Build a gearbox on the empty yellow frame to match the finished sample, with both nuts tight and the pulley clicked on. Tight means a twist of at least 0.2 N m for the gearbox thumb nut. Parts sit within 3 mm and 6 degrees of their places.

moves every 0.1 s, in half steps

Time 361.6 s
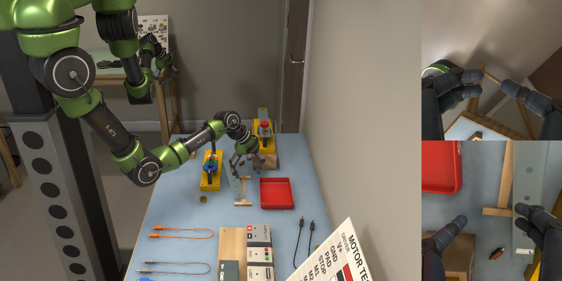C531 R527702534499600501401499486067t500457646i512540647m488541647e443652477 L435675698500600500589500546022t500520630i512481630m488481631e421649608

R498488499i500503500m500504500
R498484499i500503499m500502499
R498484499m500500499
R498486499i500501500
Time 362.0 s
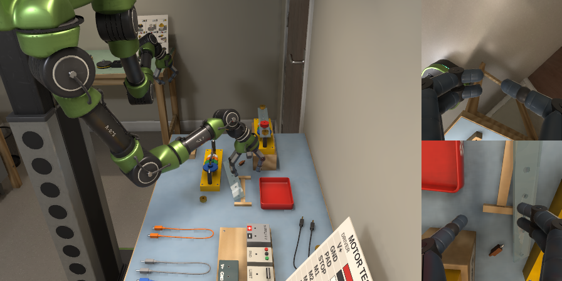C531 R527700534500600501401500486070t500457646i512543647m488543647e442653477 L435675698500600500589500546022t500520630i512481630m488481631e421649608

hold
hold
hold
R499498497
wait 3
R504498500t500491500i500508500m500508500
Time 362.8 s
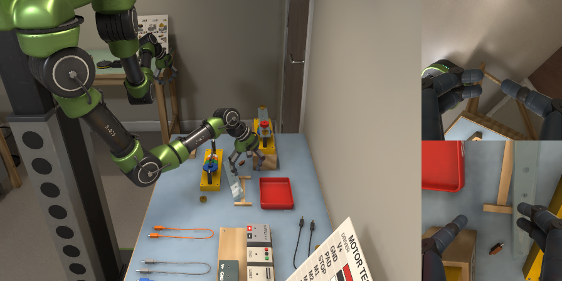C531 R527699534500600501401500486070t500457646i512543647m488543646e442653477 L435675698500600500589500546022t500520630i512481630m488481631e421649608

R508498501t500483500i500516500m500517500
R513498501t500476500i500523500m500524500
R511498500i500518499
R507502499t500490499
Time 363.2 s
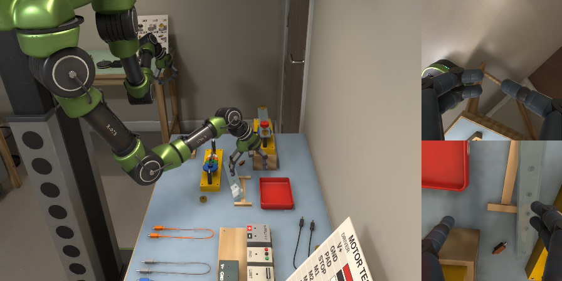C531 R529699534500600501401500486114t500434646i512564647m488565647e444652478 L435675698500600500589500546022t500520630i512481630m488481631e421649608

R503506499
R500506500
R498506499
hold
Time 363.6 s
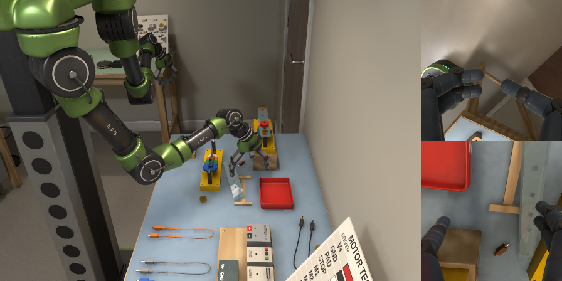C531 R530700534500600501401500486119t500431645i512568646m488568647e444652478 L435675698500600500589500546022t500520630i512481630m488481631e421649608

hold
hold
R499504497
R501508498
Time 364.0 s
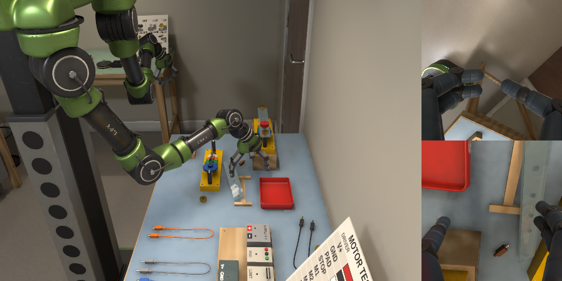C531 R529701534500600501401500486120t500431645i512568646m488568647e444652478 L435675698500600500589500546022t500520630i512481630m488481631e421649608

R501510498
R501510498
R498508499
R498508499
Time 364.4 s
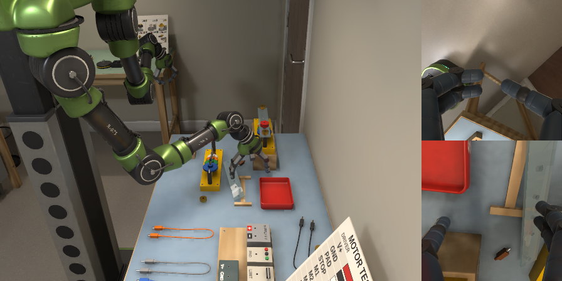C531 R530703534500600501401500486120t500431645i512568646m488568647e444652478 L435675698500600500589500546022t500520630i512481630m488481631e421649608

hold
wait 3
R498500499
R498502499
hold
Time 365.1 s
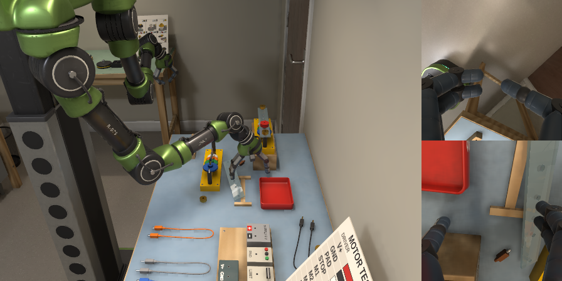C531 R530704535500600501401500486120t500431645i512568646m488568647e444652478 L435675698500600500589500546022t500520630i512481630m488481631e421649608

R499504497
R499502497
hold
hold
Ri500499501
Rm500499500
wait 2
Rm500499501
R501500498
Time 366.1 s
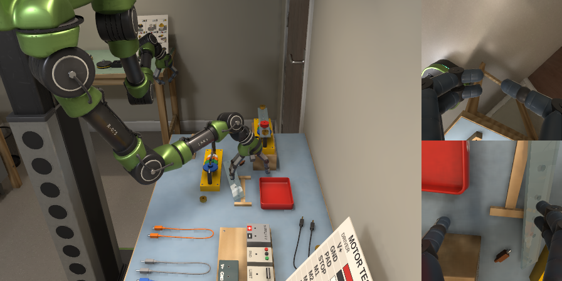C531 R530704535499600501401499486120t500431645i512569647m488568646e445651478 L435675698500600500589500546022t500520630i512481630m488481631e421649608

R503500499
R504502500
R504502500i500498501
R505500498i500497501m500497501
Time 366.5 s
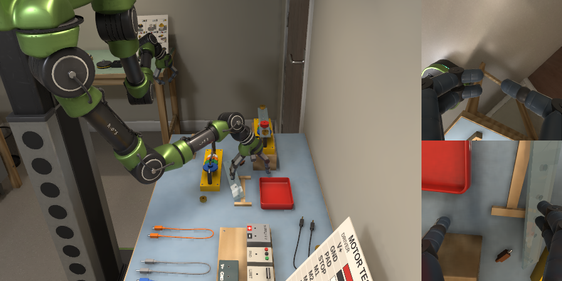C531 R530704535499600501401499486122t500431645i512570646m488570646e445651478 L435675698500600500589500546022t500520630i512481630m488481631e421649608

R505500498i500496501
R505500498i500495501m500495501
R505502498
R507502499i500494502
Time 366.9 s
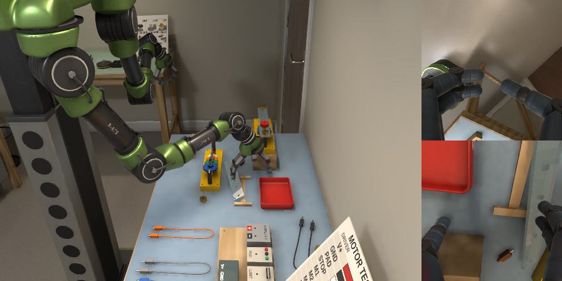C531 R531704535499600501401499486122t500431645i512571646m488570646e446651479 L435675698500600500589500546022t500520630i512481630m488481631e421649608

R507500499i500493502m500494501
R507500499i500492502
R507500499i500491502m500492502
R507502499
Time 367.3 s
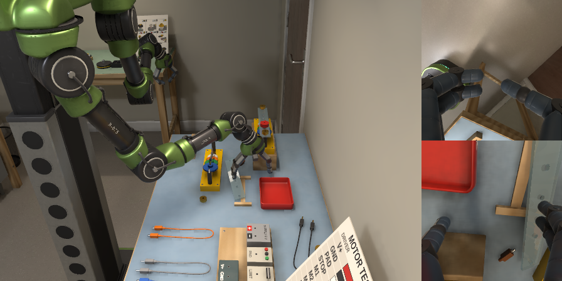C531 R532704535498600501401499486122t500431645i512570646m488570646e447650479 L435675698500600500589500546022t500520630i512481630m488481631e421649608

R507502499i500491502
R507502499m500493502
R505502498i500491503
Rm500493502
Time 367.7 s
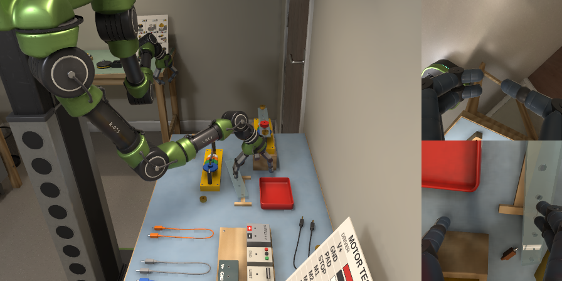C531 R533703535498600501401498486120t500431645i512568646m488568646e448650480 L435675698500600500589500546022t500520630i512481630m488481631e421649608

R501504498
Rm500493502
R499504497m500494502
R499504497
Rm500495502
Ri500494502
Rm500496502
R500504496i500495502
R501502492500502496500
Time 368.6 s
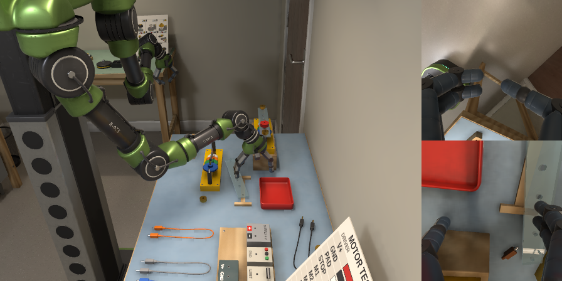C531 R534703535498600501401498486118t500431645i512567647m488567648e448649480 L435675698500600500589500546022t500520630i512481630m488481631e421649608

R502500490500504496500i500496501m500497501
R501500487
R501502487501504498500m500497500
R500502489501504498500i500498500m500498500
